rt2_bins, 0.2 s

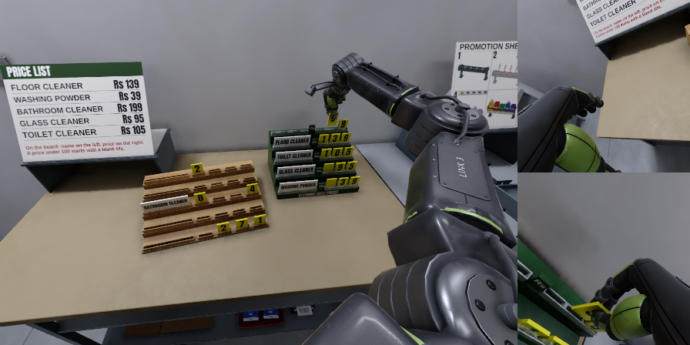R 522 -700 233, -12 -32 -94, 88 -48 5, 1, tips 15 38 124, 24 53 126, 6 55 125, -10 43 56, -22 41 51. L 450 275 335, 0 0 -100, -100 0 0, 96, tips 15 12 123, 21 -106 124, 4 -106 125, -13 -107 122, -28 -104 102. Base. Head -36 40. Camera 91 -51 569, 62 -45 -64, -59 -81 0

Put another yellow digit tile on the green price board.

0 127 123 126 128 128 128 253 128 128 128 127 127 127 128 128 128 128 128 128 128 128 128 128 128 128 128 128 128 0 128 128 128 128 128 128 128 128 128 128 128 128 128 128 128 128 128 128 128 128
